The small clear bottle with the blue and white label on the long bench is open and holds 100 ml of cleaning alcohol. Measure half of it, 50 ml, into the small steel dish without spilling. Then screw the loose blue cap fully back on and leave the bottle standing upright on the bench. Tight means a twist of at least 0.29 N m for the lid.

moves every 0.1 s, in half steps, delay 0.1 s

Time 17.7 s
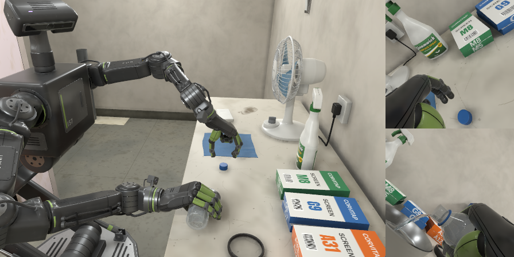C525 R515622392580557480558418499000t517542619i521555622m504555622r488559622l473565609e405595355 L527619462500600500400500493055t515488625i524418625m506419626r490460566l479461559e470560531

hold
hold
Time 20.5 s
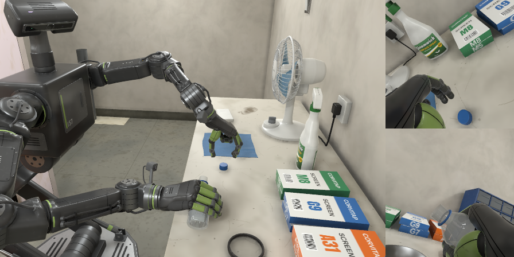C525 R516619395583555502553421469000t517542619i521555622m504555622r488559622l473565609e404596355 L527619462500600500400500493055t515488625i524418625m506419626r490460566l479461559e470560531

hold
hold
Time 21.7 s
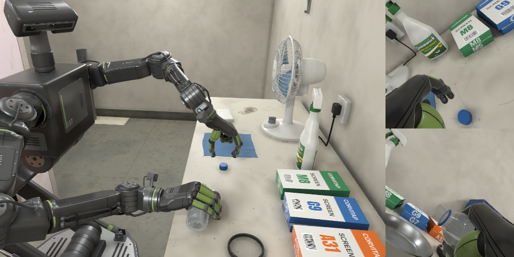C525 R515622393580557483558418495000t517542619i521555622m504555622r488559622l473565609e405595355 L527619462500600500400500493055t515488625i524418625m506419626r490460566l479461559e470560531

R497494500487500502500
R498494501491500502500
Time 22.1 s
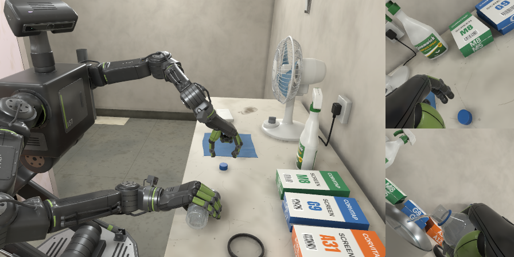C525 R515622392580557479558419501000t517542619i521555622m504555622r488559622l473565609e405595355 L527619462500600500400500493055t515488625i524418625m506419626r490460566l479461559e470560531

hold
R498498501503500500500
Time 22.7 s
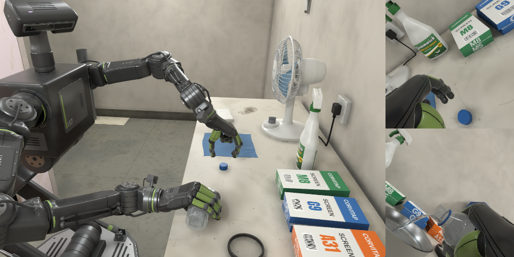C525 R515622393580558484557418493000t517542619i521555622m504555622r488559622l473565609e405595355 L527619462500600500400500493055t515488625i524418625m506419626r490460566l479461559e470560531

R496488505526500495500
R496486505526500495500
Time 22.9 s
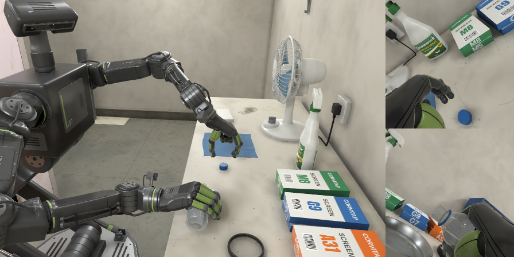C525 R515621393581558490556418485000t517542619i521555622m504555622r488559622l473565609e404596355 L527619462500600500400500493055t515488625i524418625m506419626r490460566l479461559e470560531

R499488506526500495500
R499490506522500496500
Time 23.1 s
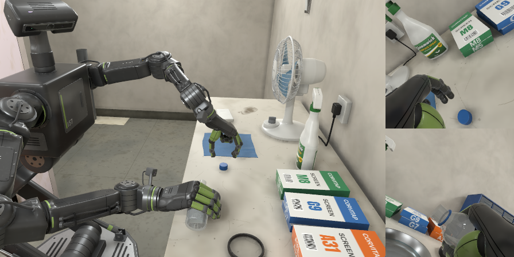C525 R515620394582557496555420477000t517542619i521555622m504555622r488559622l473565609e404596355 L527619462500600500400500493055t515488625i524418625m506419626r490460566l479461559e470560531

R501490504516500498500
R500492503509500498500
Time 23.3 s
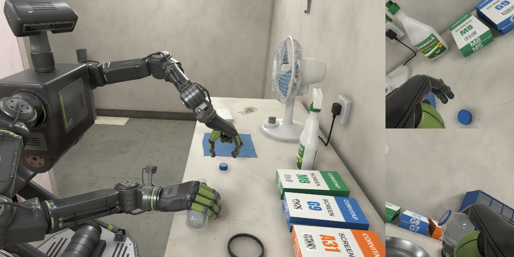C525 R515619395583556500554421471000t517542619i521555622m504555622r488559622l473565609e404596355 L527619462500600500400500493055t515488625i524418625m506419626r490460566l479461559e470560531

hold
hold
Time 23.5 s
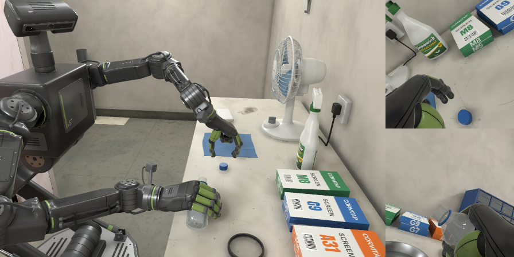C525 R515619395583556501554421470000t517542619i521555622m504555622r488559622l473565609e404596355 L527619462500600500400500493055t515488625i524418625m506419626r490460566l479461559e470560531

hold
hold
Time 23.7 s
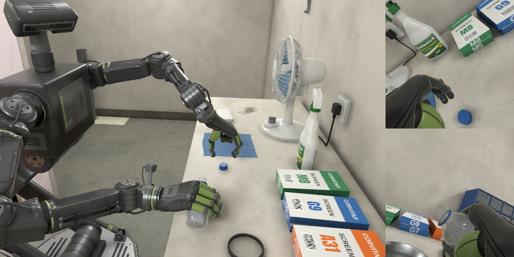C525 R515619395583556501553421470000t517542619i521555622m504555622r488559622l473565609e404596355 L527619462500600500400500493055t515488625i524418625m506419626r490460566l479461559e470560531

R498494504504500499500e504494499 L498510501t500499500m500501500e500500493
R500488507512500499500 L499524498t500494499i500503500m500503499r500500499
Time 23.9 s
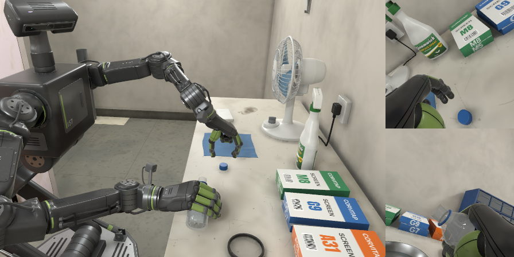C525 R515619395583556501553421469000t517542619i521555622m504555622r488559622l473565609e404596354 L527620462500600500400500493055t515488625i524418625m506419626r490460566l479461559e470560531

R502482509520500497500 L499534498t500497500m500503500r500500501
R501476512528500497500 L499538498502500499500t500492499i500504500m500504499r500500499l500500499
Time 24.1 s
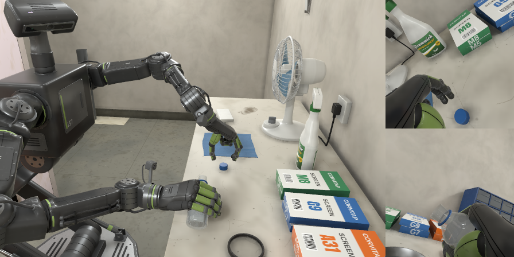C525 R516617396584555505553423463000t517542619i521555622m504555622r488559622l473565609e404596355 L527624462500600500400500493049t515484624i524421625m506421625r490460566l479461559e470562530

R501474514532500496500 L497532500t500499500m500502500r500500501l500500501
R499474516532500496500 L496522501t500493499i500504499m500503499r500500499l500500499
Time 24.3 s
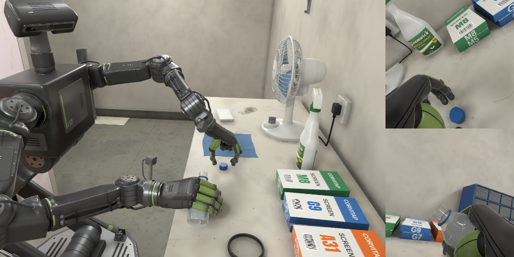C525 R516614398585552514551429452000t517542619i521555622m504555622r488559622l473565609e405596355 L527629462500600501400500493044t515482624i523423625m506423625r490460566l479461559e471564529

R499474516532500496500 L498510501t500497501i500505500m500504501r500500501l500500501
R499474516534500495500 L500502503t500491500i500510500m500510500
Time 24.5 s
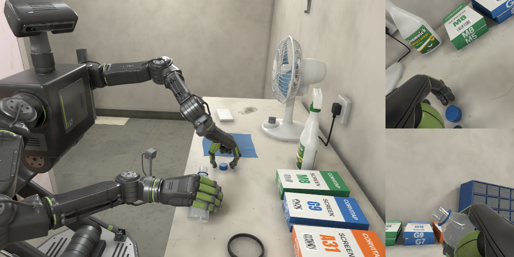C525 R516612399585549518550433446000t517542619i521555622m504555622r488559622l473565609e405596355 L527630462500600501400500493039t515479624i523425625m506425625r490460566l479461559e471565529

R500476517534500495500 Lt500491501i500511501m500511501
R500478520534500495500 Lt500489500i500512500m500512500
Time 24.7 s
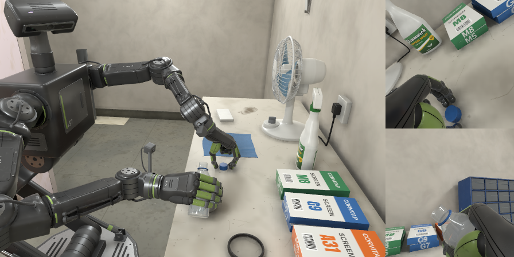C525 R516610401586545525549440437000t517542619i521555622m504555622r488559622l473565609e406597355 L527630462500600501400500493027t515474624i524432626m506432625r490460566l479461560e471565529

R500478530532500496500 Lt500497499i500502499m500502499r500500499l500500499
R501476544532498496500 L497494502500498500500t501485495i499506497m500506496r500500498l500500498
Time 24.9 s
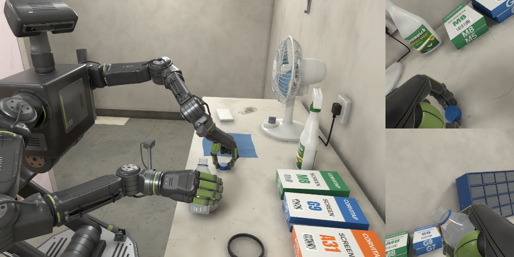C525 R516607404587540530548447430000t517542619i521555622m504555622r488559622l473565609e407598356 L527630462500600501400500493022t515472625i524435626m506435626r490460566l479461560e471565529

R501480564532494496500 L498480501500494500500t503472489i498512496m500512494r500500497l501500497
R502484579533490498500 L500458500499488498500t504467485i498516494m499516493r500500497
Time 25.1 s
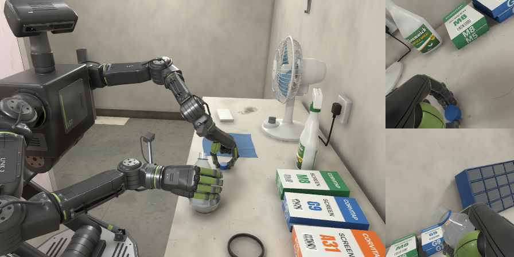C525 R517605411587534536549456425000t517542619i521555622m504555622r488559622l473565609e410601358 L527628462500600501400500491020t516470624i524435625m506435624r490460564l479461558e471565529

R500486587532490499500 L501428502499480498500t503469486i498517494r500500497l501499497e493462480
R497486592532492499500 L498404501500472500500t503469486i497518494m499517493r500500497
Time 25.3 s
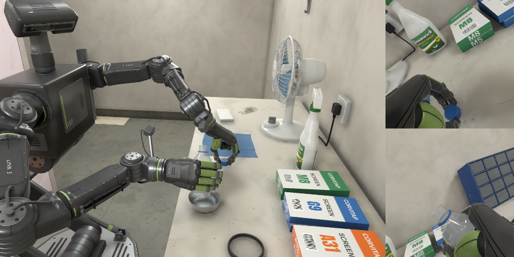C525 R517604420585529544552465422000t517542619i521555622m504555622r488559622l473565609e414604362 L528621462501600500401501484018t516468623i524435625m505435624r490460563l479461557e470561527

R496486588532492496500 L497392500500468500500r500500497l501499498
R497488582530490497500e538530541 L493394498500466500500r500500497l500500498
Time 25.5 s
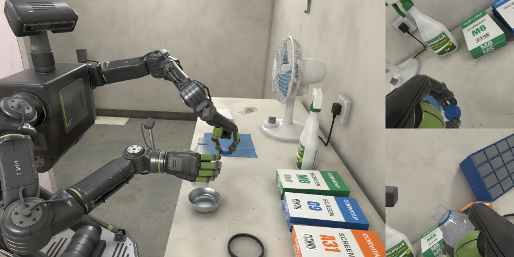C525 R517602430584522549554474420000t517542619i521555622m504555622r488559622l473565609e419608366 L528610461501600500404501472018t516468623i523435625m505435624r490460561l479460555e468555524

R498498581529490498500 L481408492500464500500l500500498e485478454
R498512581529492498500 L468426484500464500500t502469486r500499497l500500498
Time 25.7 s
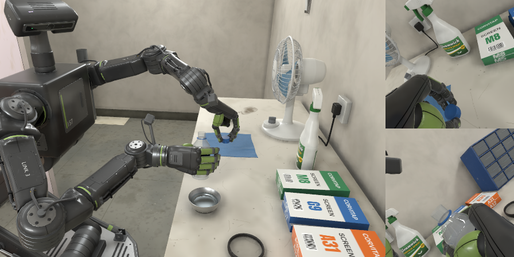C525 R517602439582516555557483419000t517542618i521555622m504555622r488559622l473565609e423611371 L526599460501600500409501459018t516468623i523435625m505436624r490460559l479460554e466552519

R498534577522494499500 L456448478500464500500
R496550571514496499500 L448460471500464500500l500499498
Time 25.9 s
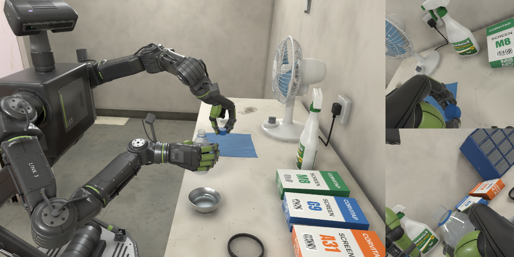C525 R517605448581510558559490420000t517542618i521555622m504555622r488559622l473565609e425617377 L522593458501600500415500447018t516468623i523435625m505436624r490459558l479460553e464550513

R496548555509498498500 L451470472500466500500
R496538538504498499500 L458482474500470500500t501469486r499499499
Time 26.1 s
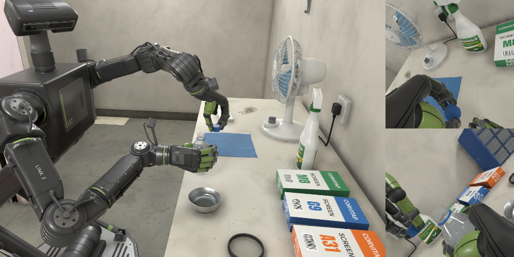C525 R516612455581507559559493420000t517542618i521555622m504555622r488559622l473565609e426622383 L515590454501600500425500434018t516468623i523435625m505436624r490459557l478459551e462549507

R498528521 L460500477501482502500
R499518508 L462516479
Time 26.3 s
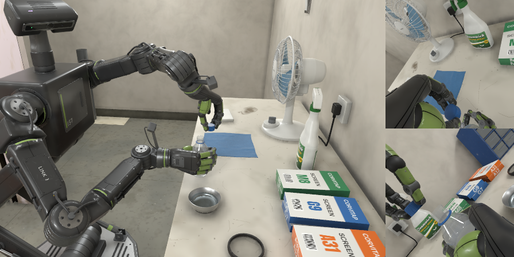C525 R516614456580507559560494420000t517542618i521555622m504555622r488559622l473565609e426624385 L512590451500600500428500430018t516468623i523435625m505435625r490459557l478459551e460549503

R498510501 L468526484500500500500r500498499l500499500
L476524488
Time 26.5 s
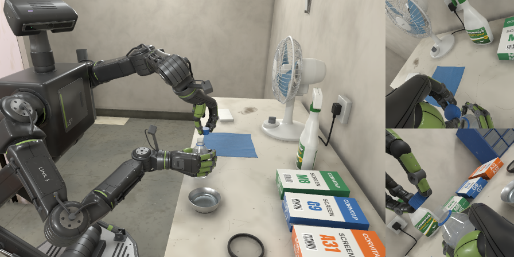C525 R516616456580507559560494420000t517542618i521555622m504555622r488559622l473565609e425624385 L509593449500600500428500430018t515468623i523435625m505435625r490458556l478459551e460551502

L486514495
L494504499
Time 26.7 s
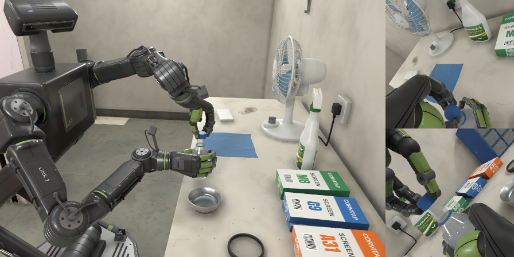C525 R516616456580507559560494420000t517542618i521555622m504555622r488559622l473565609e425624385 L507595448500600500428500430018t515468623i523435625m505435625r490457556l478458551e460552502

hold
hold
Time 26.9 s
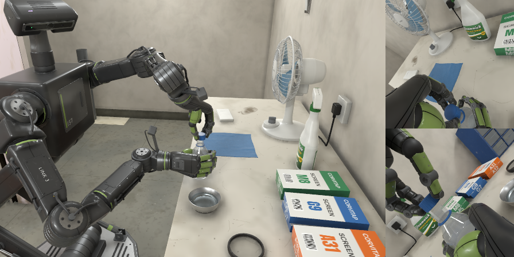C525 R516616456580507559560494420000t517542618i521555622m504555622r488559622l473565609e425624385 L507595448500600500428500430018t515468623i523435625m505435625r490457556l478458551e460552502

hold
L496500505
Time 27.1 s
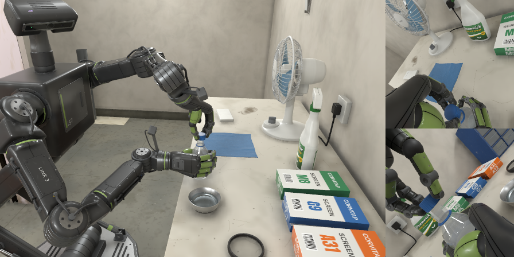C525 R516616456580507559560494420000t517542618i521555622m504555622r488559622l473565609e425624385 L507595448500600500428500430018t515468623i523435625m505435625r490457556l478458551e460552502

L496504508
L498506507
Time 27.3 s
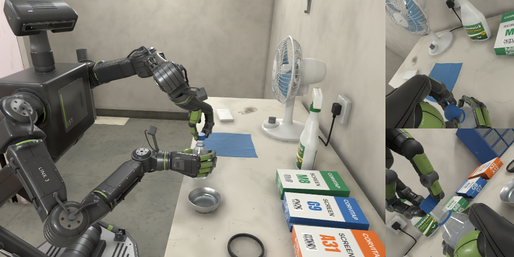C525 R516616456580507559560494420000t517542618i521555622m504555622r488559622l473565609e425624385 L507596449500600500428500430018t515468623i523435625m505435625r490457556l478458551e461552503

L498506504
L500506503t501470487
